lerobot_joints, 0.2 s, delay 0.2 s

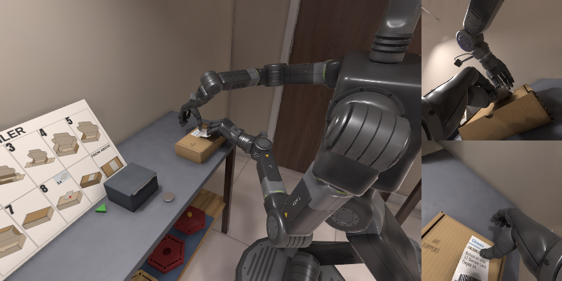R joints 75 25 -79 86 45 -76 63, 582 -87 877, -7 0 -100, 100 -3 -7, 75, tips 15 2 124, 21 91 125, 4 92 125, -12 92 122, -28 93 108. L joints 13 -1 -56 95 -86 -54 84, 475 -80 888, 89 -6 -46, -46 0 -89, 0, tips 14 -40 124, 20 -50 125, 4 -51 125, -12 -46 121, -27 -49 109. Torso joints 284. Base. Camera 97 631 1364, 40 -74 -55, -88 -48 1
{"right_j1.pos": 75.0, "right_j2.pos": 25.3, "right_j3.pos": -78.8, "right_j4.pos": 85.6, "right_j5.pos": 44.6, "right_j6.pos": -76.3, "right_j7.pos": 63.4, "right_grip.pos": 78, "right_thumb_x.pos": 14.8, "right_thumb_y.pos": 1.9, "right_thumb_z.pos": 124.5, "right_index_x.pos": 21.0, "right_index_y.pos": 91.4, "right_index_z.pos": 125.0, "right_middle_x.pos": 3.9, "right_middle_y.pos": 91.6, "right_middle_z.pos": 125.4, "right_ring_x.pos": -12.4, "right_ring_y.pos": 91.7, "right_ring_z.pos": 121.8, "right_little_x.pos": -27.8, "right_little_y.pos": 93.0, "right_little_z.pos": 107.9, "left_j1.pos": 12.7, "left_j2.pos": -1.4, "left_j3.pos": -56.4, "left_j4.pos": 95.1, "left_j5.pos": -86.2, "left_j6.pos": -54.2, "left_j7.pos": 84.4, "left_grip.pos": 0, "left_thumb_x.pos": 14.3, "left_thumb_y.pos": -40.3, "left_thumb_z.pos": 124.0, "left_index_x.pos": 20.2, "left_index_y.pos": -49.9, "left_index_z.pos": 125.5, "left_middle_x.pos": 3.6, "left_middle_y.pos": -50.9, "left_middle_z.pos": 125.0, "left_ring_x.pos": -11.5, "left_ring_y.pos": -45.7, "left_ring_z.pos": 120.9, "left_little_x.pos": -27.4, "left_little_y.pos": -48.7, "left_little_z.pos": 109.3, "t1.pos": 283.8, "forward.pos": 0.0, "left.pos": 0.0, "turn_left.pos": 0.0}

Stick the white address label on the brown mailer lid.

{"right_j1.pos": 74.5, "right_j2.pos": 25.0, "right_j3.pos": -78.9, "right_j4.pos": 84.9, "right_j5.pos": 44.1, "right_j6.pos": -75.7, "right_j7.pos": 63.4, "right_grip.pos": 78, "right_thumb_x.pos": 14.8, "right_thumb_y.pos": 2.5, "right_thumb_z.pos": 125.1, "right_index_x.pos": 21.1, "right_index_y.pos": 91.9, "right_index_z.pos": 125.0, "right_middle_x.pos": 3.9, "right_middle_y.pos": 91.8, "right_middle_z.pos": 125.3, "right_ring_x.pos": -12.4, "right_ring_y.pos": 91.6, "right_ring_z.pos": 121.8, "right_little_x.pos": -27.9, "right_little_y.pos": 93.6, "right_little_z.pos": 107.9, "left_j1.pos": 12.7, "left_j2.pos": -1.4, "left_j3.pos": -56.4, "left_j4.pos": 95.1, "left_j5.pos": -86.2, "left_j6.pos": -54.2, "left_j7.pos": 84.4, "left_grip.pos": 0, "left_thumb_x.pos": 15.3, "left_thumb_y.pos": -45.3, "left_thumb_z.pos": 122.0, "left_index_x.pos": 20.2, "left_index_y.pos": -46.9, "left_index_z.pos": 124.5, "left_middle_x.pos": 3.6, "left_middle_y.pos": -48.9, "left_middle_z.pos": 124.0, "left_ring_x.pos": -11.8, "left_ring_y.pos": -44.9, "left_ring_z.pos": 120.5, "left_little_x.pos": -27.5, "left_little_y.pos": -48.6, "left_little_z.pos": 109.3, "t1.pos": 283.8, "forward.pos": 0.0, "left.pos": 0.1, "turn_left.pos": 0.0}
